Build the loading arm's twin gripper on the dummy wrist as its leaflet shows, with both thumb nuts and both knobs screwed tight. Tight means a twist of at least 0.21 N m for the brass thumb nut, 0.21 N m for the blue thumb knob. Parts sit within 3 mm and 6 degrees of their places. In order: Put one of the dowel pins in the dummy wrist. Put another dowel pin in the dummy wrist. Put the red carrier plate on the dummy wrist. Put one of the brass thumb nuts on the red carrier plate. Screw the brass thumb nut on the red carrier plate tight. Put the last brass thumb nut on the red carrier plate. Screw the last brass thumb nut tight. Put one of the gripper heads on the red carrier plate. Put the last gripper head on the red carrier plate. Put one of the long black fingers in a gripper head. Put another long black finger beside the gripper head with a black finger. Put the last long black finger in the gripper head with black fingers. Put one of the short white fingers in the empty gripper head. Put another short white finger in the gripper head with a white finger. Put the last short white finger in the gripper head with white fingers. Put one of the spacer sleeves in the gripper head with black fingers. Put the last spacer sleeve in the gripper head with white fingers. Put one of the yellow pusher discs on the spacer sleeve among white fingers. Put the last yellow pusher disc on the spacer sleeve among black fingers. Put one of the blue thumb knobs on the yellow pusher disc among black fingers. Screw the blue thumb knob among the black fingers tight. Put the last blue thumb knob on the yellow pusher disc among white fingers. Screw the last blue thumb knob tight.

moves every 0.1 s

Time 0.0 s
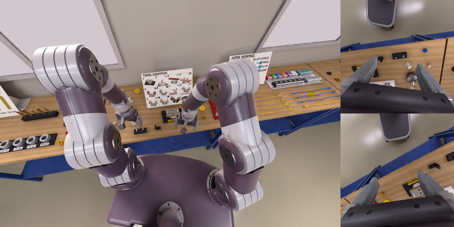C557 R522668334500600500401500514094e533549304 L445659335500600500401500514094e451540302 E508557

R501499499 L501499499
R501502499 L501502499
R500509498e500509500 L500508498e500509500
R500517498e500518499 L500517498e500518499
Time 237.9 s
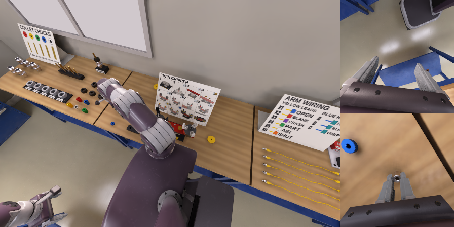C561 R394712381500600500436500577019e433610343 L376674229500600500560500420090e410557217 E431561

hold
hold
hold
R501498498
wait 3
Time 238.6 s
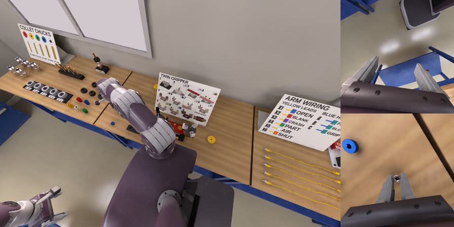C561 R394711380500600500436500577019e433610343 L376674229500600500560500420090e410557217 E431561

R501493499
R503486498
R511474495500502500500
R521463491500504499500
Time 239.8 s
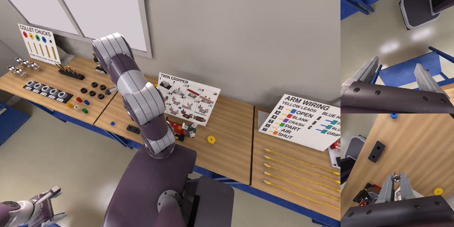C561 R438667363499600501459499591019e462554328 L375674229500600500560500420090e409557217 E431561

R560490476499511499500
R559496476499511498500
R559498476499510498500
R556500477500509499500
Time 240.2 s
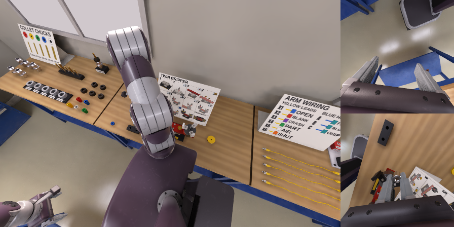C561 R463665353499600500473499596019e476547321 L375674229500600500560500420090e409557217 E431561

R548504480500508499500
R538507484500507498500
R523509490499504498500
R511509495499502499500
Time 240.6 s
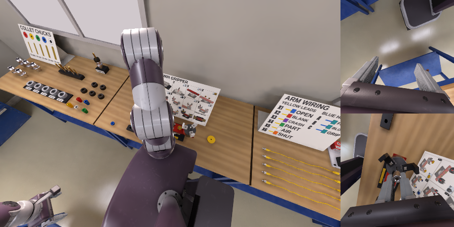C561 R479667347499600500482500598019e483546320 L375674229500600500560500420090e409557218 E431561

R505506498
R502501500
hold
hold
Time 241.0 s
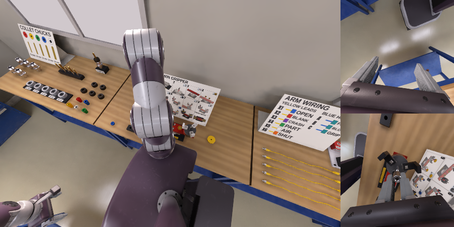C561 R480669347500600500483500599019e484547321 L375674229500600500560500420090e409557217 E431561

hold
R500501500
R499504500
R499504500
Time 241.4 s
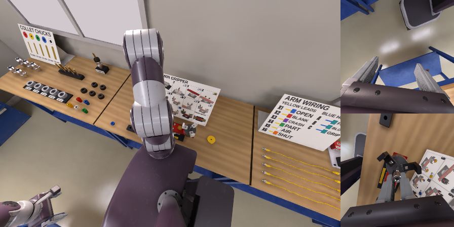C561 R480670347500600500483500599019e483548322 L375674229500600500560500420090e409557217 E431561

R500503500
R501503499
R501503498
R501504499
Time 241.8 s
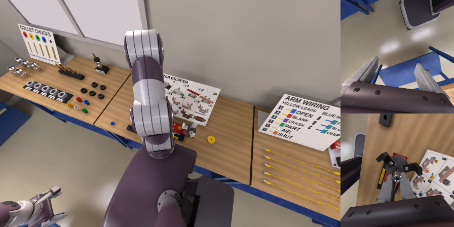C561 R480672347500600500483500599019e483549323 L375674229500600500560500420090e409557217 E431561

R500505499501500500500
R500505499
R500504499
R500505499
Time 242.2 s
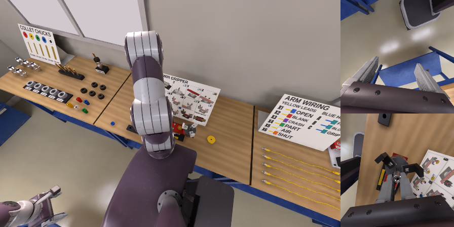C561 R480674347500600500483500599019e483550325 L375674229500600500560500420090e409557217 E431561

R500505499
R500505499
R500505499
R500505499
